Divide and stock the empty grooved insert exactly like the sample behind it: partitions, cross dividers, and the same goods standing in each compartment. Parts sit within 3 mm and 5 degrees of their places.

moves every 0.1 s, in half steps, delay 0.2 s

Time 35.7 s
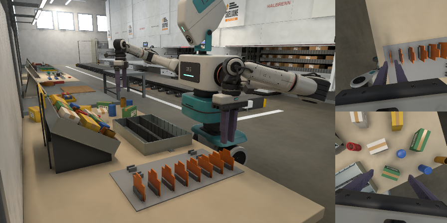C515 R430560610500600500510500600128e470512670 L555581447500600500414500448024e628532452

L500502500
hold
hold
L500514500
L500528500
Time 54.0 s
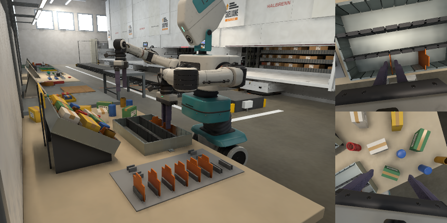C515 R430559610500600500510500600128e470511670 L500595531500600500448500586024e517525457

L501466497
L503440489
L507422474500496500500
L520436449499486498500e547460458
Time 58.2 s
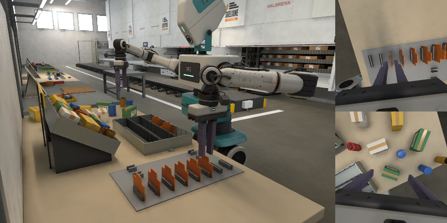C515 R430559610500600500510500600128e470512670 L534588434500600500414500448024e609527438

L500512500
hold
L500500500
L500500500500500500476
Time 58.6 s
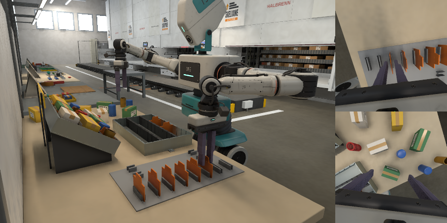C515 R430559610500600500510500600128e470512670 L534595434500600500414500449024e609527438

hold
hold
hold
hold
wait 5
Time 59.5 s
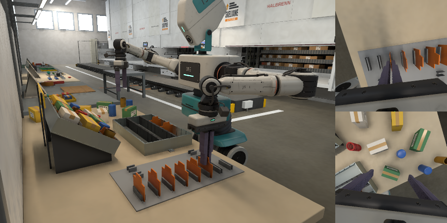C515 R430559610500600500510500600128e470512670 L534595434500600500414500448002e609527438

L500498500
L500486500
L499468503
L497448511
L493434523500502500500
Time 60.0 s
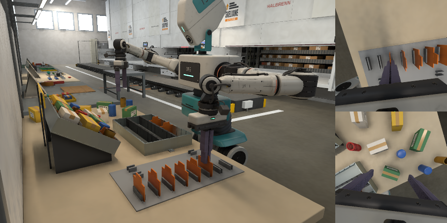C515 R430559610500600500510500600128e470512670 L534591434500600500414500448002e609527438

L486440542500514500500
L482458558500526500500
L482476561500534500500
L482486558502536499500
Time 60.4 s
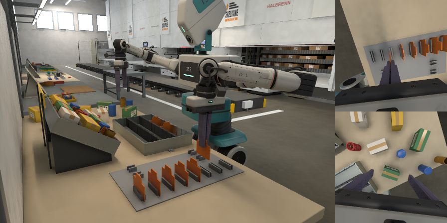C515 R430559610500600500510500600128e470512670 L532579443499600499409499458002e605526437

L483492556502536499500
L483496556500536500500
Re500502500 L484498557500536500500e465490489
L483500556502536499500e461486491
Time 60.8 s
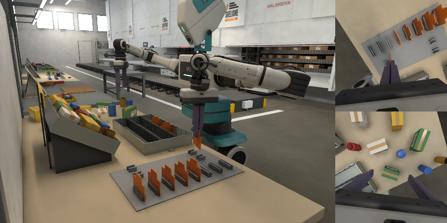C515 R430559610500600501510499600128e470511670 L528577454500600499402500481002e600526435

L481500557502538499500
L483500556502538499500
L483500556501536502500
L483500556501536502500
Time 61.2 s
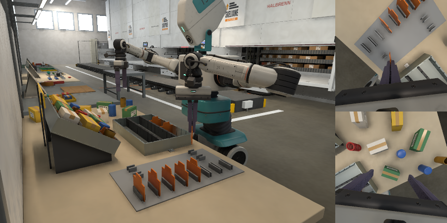C515 R430559610500600501510499600128e470512670 L524577467500600499400500510002e591523432

L483498556500536500500
L481498557502536499500
L482500558503536501500
L484500557501536502500
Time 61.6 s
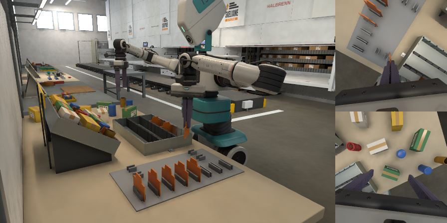C515 R430559610500600501510499600128e470512670 L521577479500600499407500537002e579521431

L485498555500536500500e436484507
L483498556502536499500e435480513
L483500556502536499500e432486517
L483500556501536502500
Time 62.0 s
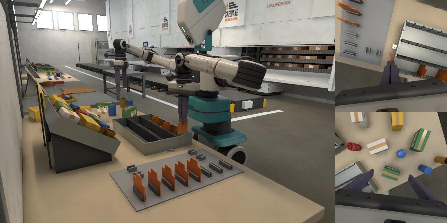C515 R430559610500600501510499600128e470512670 L517576491500600499421500561002e564519432

L481498559501536502500
L482500561500534500500
L481510559500524500500
L484518553503514501500
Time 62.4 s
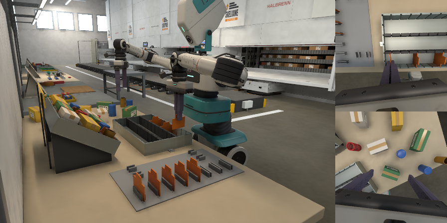C515 R430559610500600501510499600128e470512670 L513576504500600499441500580002e548516436

L490520532
L497518511
L500512500
hold
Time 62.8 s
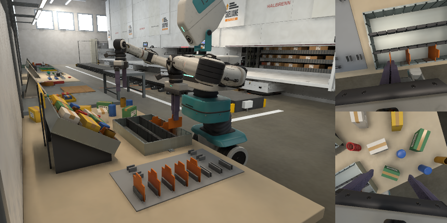C515 R430559610500600501510499600128e470512670 L510580514500600500448500586002e535517443

L500502500
hold
hold
hold
L500502500498500501500
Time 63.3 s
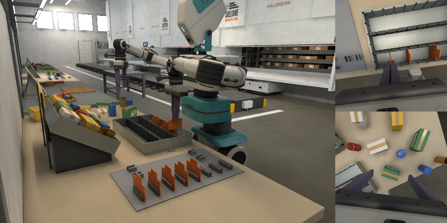C515 R430559610500600500510500600128e470512670 L511581513500600500448500586002e535518442

L500506500
L500512500
L501520502
L501534502
L500542500
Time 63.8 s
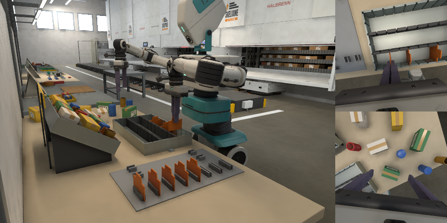C515 R430559610500600500510500600128e470512670 L511583513499600500448500586002e535519443

L500536500
L500526500
L500520500
L500520500
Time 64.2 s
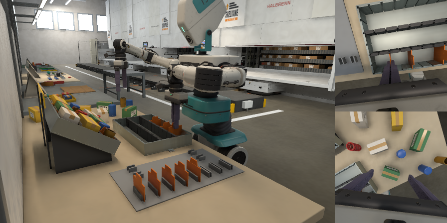C515 R430559610500600500510500600128e470512670 L511591514500600500448500586002e534524442

L500514500
L499506498
L500502500e500496500
Le500490500
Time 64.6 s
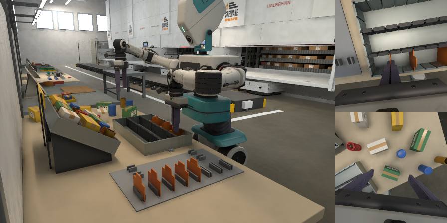C515 R430559610500600500510500600128e470512670 L511595514499600500448500586002e534526442

hold
hold
L500500500500500500522
hold
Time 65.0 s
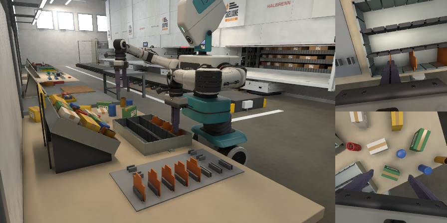C515 R430560610500600500510500600128e470512670 L511595514500600500448500586002e534525442

hold
hold
hold
hold
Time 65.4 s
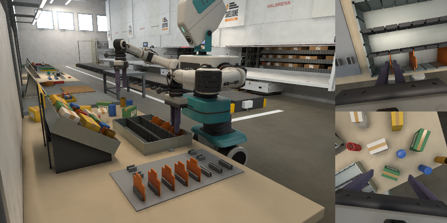C515 R430559610500600500510500600128e470512670 L511595514500600500448500586024e534525442

L500498500
L500484500
L501466497
L501442487
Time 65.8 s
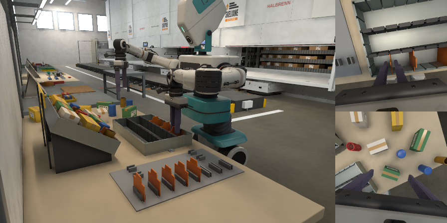C515 R430559610500600500510500600128e470512670 L511594514500600500448500586024e534524442

L503424475499498498500
L506438454499486498500
L511464434500472500500
L513484430500464500500
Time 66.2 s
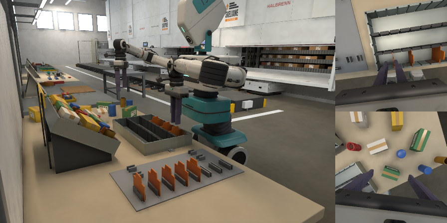C515 R430559610500600500510500600128e470512670 L511581509499600499447500585024e538518441

L512494436500464500500
L508498438499464498500
L508500438499464498500
L509500440500464500500
